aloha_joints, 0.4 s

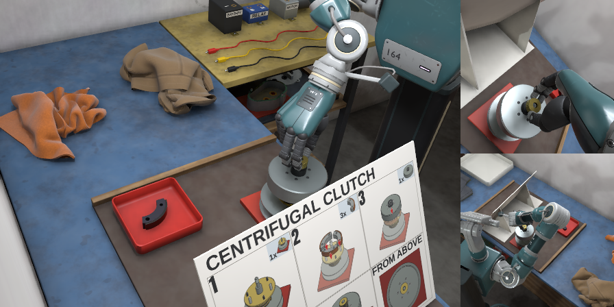R joints 132 18 -129 128 67 -56 112, 447 16 167, 0 1 -100, 100 7 0, 21, tips 14 29 124, 24 65 125, 6 64 125, -10 43 56, -22 42 51. Torso joints 629. Base. Camera 1017 379 743, -54 -52 -66, -73 68 6
[2.304, 0.314, -2.255, 2.239, 1.171, -0.971, 1.960, 0.21, 0.014, 0.029, 0.124, 0.024, 0.065, 0.125, 0.006, 0.064, 0.125, -0.010, 0.043, 0.056, -0.022, 0.042, 0.051, 0.629, 0.000, 0.000, 0.000]

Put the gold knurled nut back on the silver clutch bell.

[2.106, 0.114, -2.045, 1.942, 1.625, -1.598, 2.611, 0.06, 0.019, 0.048, 0.118, 0.023, 0.057, 0.122, 0.006, 0.053, 0.121, -0.011, 0.042, 0.056, -0.022, 0.042, 0.050, 0.629, 0.000, 0.000, 0.001]
